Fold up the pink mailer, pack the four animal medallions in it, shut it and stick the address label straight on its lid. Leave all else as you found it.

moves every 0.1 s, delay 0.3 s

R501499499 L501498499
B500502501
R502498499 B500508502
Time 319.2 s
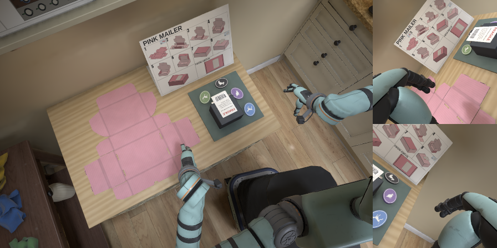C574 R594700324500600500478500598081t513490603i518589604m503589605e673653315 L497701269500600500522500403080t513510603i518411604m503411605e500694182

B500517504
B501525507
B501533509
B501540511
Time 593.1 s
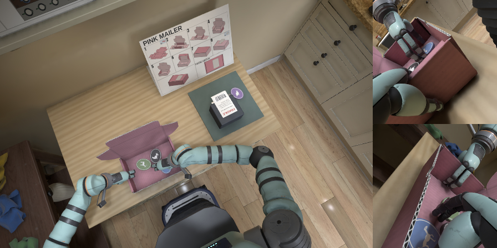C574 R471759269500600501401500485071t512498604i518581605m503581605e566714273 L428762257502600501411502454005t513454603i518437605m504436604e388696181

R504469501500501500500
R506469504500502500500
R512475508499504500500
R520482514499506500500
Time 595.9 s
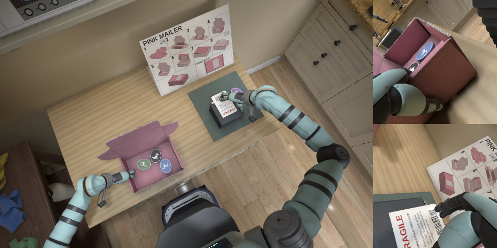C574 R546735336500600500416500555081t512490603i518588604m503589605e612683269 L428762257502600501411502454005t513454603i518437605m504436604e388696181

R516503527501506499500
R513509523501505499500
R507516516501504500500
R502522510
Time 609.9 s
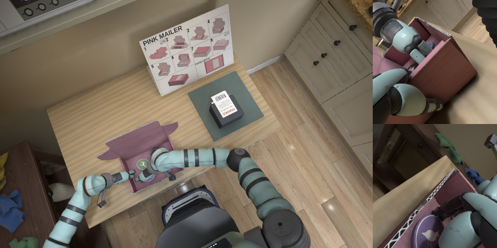C574 R452763258500600500411500454064t513503605i518579607m503579605e545714270 L428762257501600501411502454005t512454603i518436605m504435604e388696181

Rt500499500m500502500
Rt500499500
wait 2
R501498500i500502499
R501497500
hold
Ri500502499
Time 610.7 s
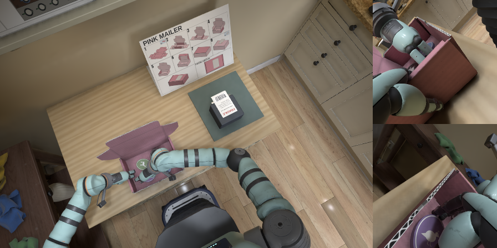C574 R452763258500600500411500454069t513499604i518579607m503583605e545714270 L428762257501600501411502454005t513454603i518436605m504435604e388696181

R502499499
hold
R501500500i500504499
R501503500
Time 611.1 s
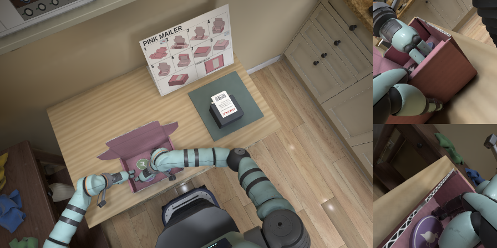C574 R452762258500600500411500454068t513499604i518578607m503583605e545714271 L428762257501600501411502454005t513454603i518436605m504435604e388696181

R501504499
R502505499i500504499
hold
R501505500i500505499
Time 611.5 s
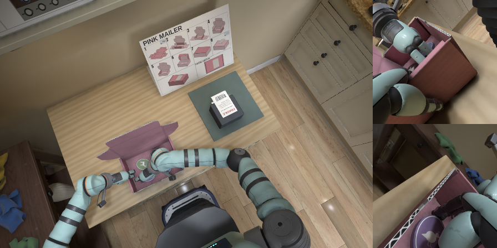C574 R452763258499600500411500454069t513499604i518579607m503582605e545714270 L428762257501600501411502454005t512454603i518436605m504435604e388696181

hold
hold
hold
Rt500502501m501502501
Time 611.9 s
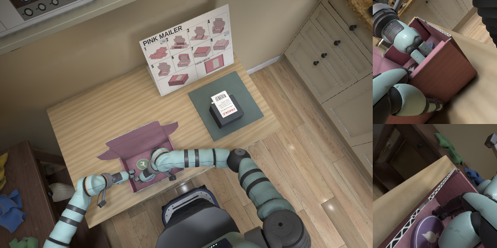C574 R452763258499600500411499455070t513499604i518581607m503582605e545714270 L428762257501600501411502454005t512454603i518436605m504435604e388696181

Ri500499500
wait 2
Ri500499500m500503501 Lt502492497
Ri500498500 Lt501498499i500501500m500501500
Rt499502500 Lt500501500i500499500m500499500
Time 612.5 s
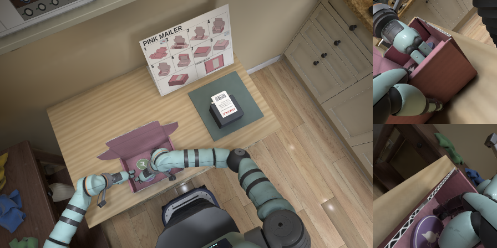C574 R452763258499600500411499455071t513499605i518583606m504582605e544714270 L428762257502600501411502454005t512454603i518436605m504435604e388696181

Ri500498500 Lt500501500i500498500m500498500
R502505499t499502500i500496500m500503501 Lt500501500i500497500m500497500
Rt499503500i500494501 Lt500502499i500497500m500497500
Ri500492502 Lt500510500i500494500m500494500
Ri500490502m500504502 Lt500523500i500487499m500489500
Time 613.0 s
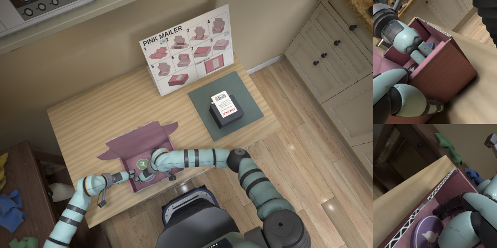C574 R452763258499600500411499455070t513499605i518581606m504582605e544714270 L428762257502600501411502454008t512456603i518435605m503434605e388696181

Ri500490501m500504501 Lt501530502i500481499m500484501
Ri500490500 Lt500532502i500482499m500483501
Ri500491500 Lt500528501m500488500
Ri500489500m500505500 Lt500524499
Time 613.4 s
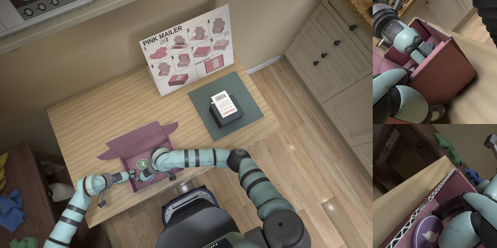C574 R452763258498600500411499455068t513499605i518578607m503582606e545714270 L428762257502600501411502454024t512465603i518428605m503428605e388696181

Ri500487501 Lt500517498
Li500501500
Rm500504500
Rt500504500i500490500m500499499
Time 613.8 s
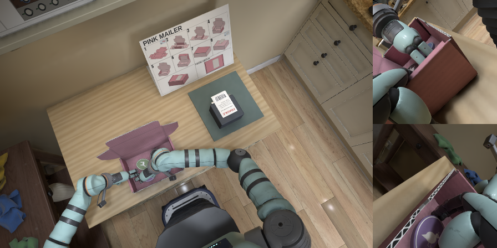C574 R452763258498600500411498455067t512499605i518575607m503582606e545715270 L428762257502600501411502454077t512500605i518410604m503411605e388696181

Ri500491500m500497499
hold
Rt501504501m500498500 L501497500
L501490500
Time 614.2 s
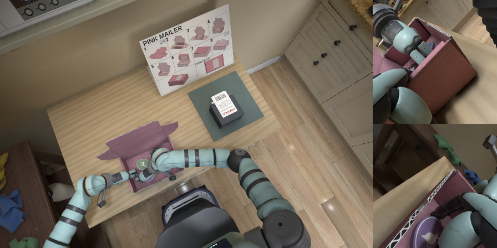C574 R452763258498600499411498455069t512498604i517574608m503586606e545715270 L428762257502600501411502454080t512510603i518411604m503411605e388696181

Rt501505501 L502483501
L502479500
L502476500500500499500
L500474500501501497500
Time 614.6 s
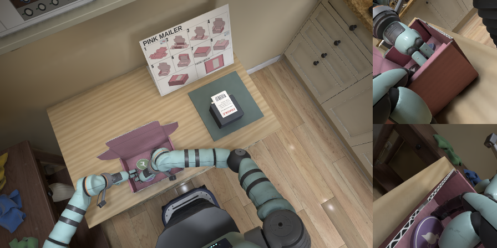C574 R452763258498600499411498455067t512499604i517574607m503583605e545715270 L428760257502600501411502454080t512510603i518411604m503411605e388695181

L498472499503502495500
L497471498503502493500
Rt501505501 L494473497503501492500
L486481495504500492500
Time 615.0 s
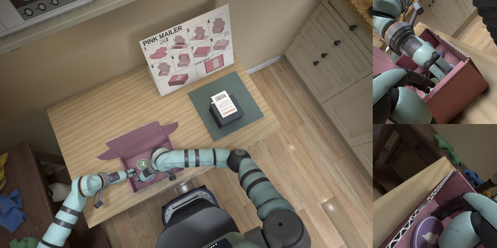C574 R452763258498600499411498455067t512499605i517574607m503583605e545715270 L428750257503600502411504454080t512510603i518411604m503411605e386691180

L476489494505499492500
L469494493504498491500
Rt501506500 L467497493504497491500
L466498495505497491500
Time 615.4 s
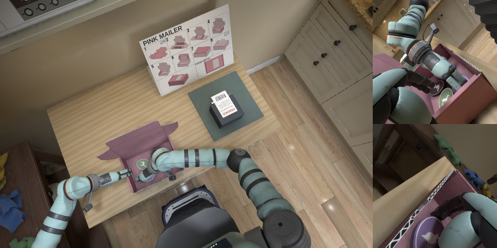C574 R452763258498600499411498455067t512499605i517574607m503583605e545715270 L425740256514599507411516457080t512510603i518411604m503410605e384688175

L467499498505497491500
L470500504505497491500
Rt501505501 L474500508506497491500
L476500510506497491500
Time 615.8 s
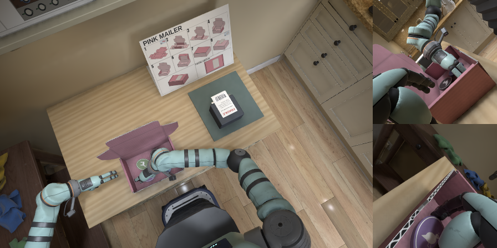C574 R452763258498600499411498455067t512499604i517574607m503583605e545715270 L411738253528595515416531455080t512510603i518411604m503410605e383689168

L478500512506497491500
L483500514505496491500
L489500516504496493500
L496501520504497495500
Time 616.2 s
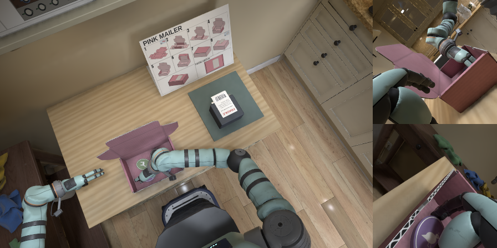C574 R452763258498600499411498455067t513499605i517574607m503583605e545715270 L398738257540588525424547455080t512510603i518411604m503410605e385693172

L503500522503497496500
Rt501506501 L510499521502498497500
L514499517
R503505500 L515499513
